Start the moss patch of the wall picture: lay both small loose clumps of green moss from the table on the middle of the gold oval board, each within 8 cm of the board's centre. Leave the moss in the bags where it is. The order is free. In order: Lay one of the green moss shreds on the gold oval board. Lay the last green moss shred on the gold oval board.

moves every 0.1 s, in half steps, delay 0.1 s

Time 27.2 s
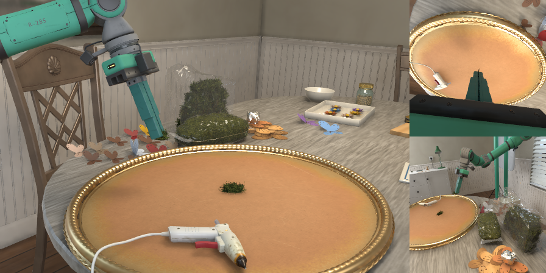C516 R481563465541589483537501593001e363522455

R579522459498494494500
R572528462
R564530465498496497500
R560534471498496497500e541476532
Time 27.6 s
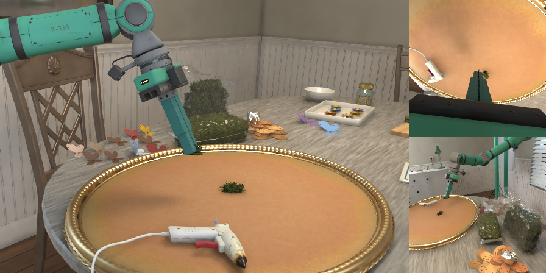C516 R498568456544588484534500594001e373516462

R553536474498496497500
R542540476
R531540482
R521538487498500497500
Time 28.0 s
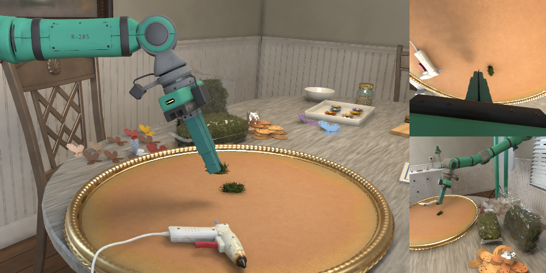C516 R509576451545588485532500595001e382512470

R514534492
R508530494
R504520499
R500512497500500500500
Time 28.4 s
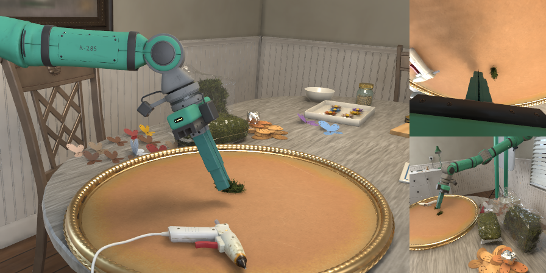C516 R511583450546587484532501595001e385512474

R500506500
hold
hold
hold
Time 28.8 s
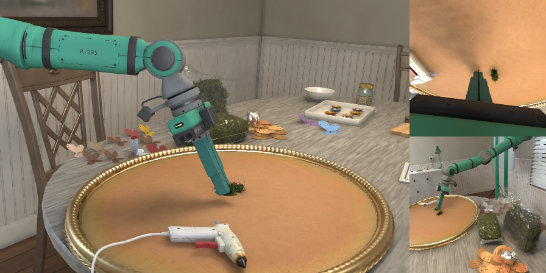C516 R511584449546587484532501595001e385512474

R500500500
R500504500
R500508500
R500508500
R500508500
R500508500
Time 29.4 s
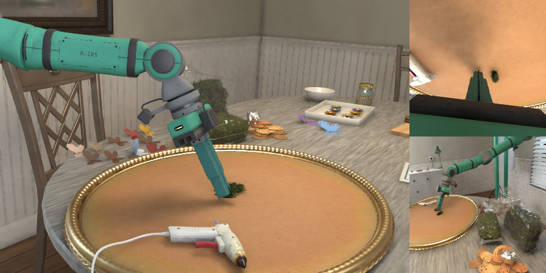C516 R511586449546587484532501595001e385513475

R501506502
R501506502
R500506500
hold
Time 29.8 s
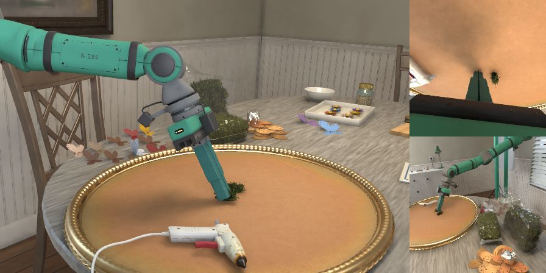C516 R512587450546587484532501595001e385513476

R500500500
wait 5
R499500498500500500533
hold
hold
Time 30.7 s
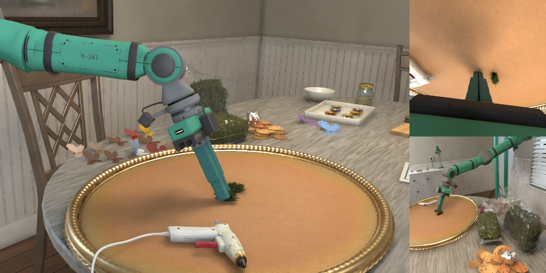C516 R512587450546587484532501595028e385513476

hold
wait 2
R497494502
R494488502
R488478504
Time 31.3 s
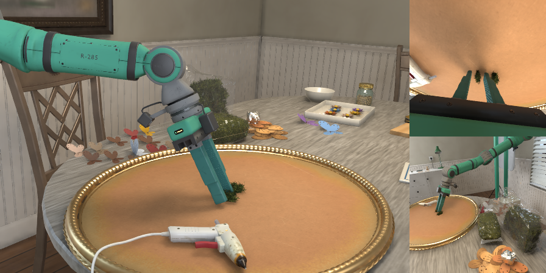C516 R511586450546587484532501595034e384514474

R483470507
R475460511
R469452515
R462446516
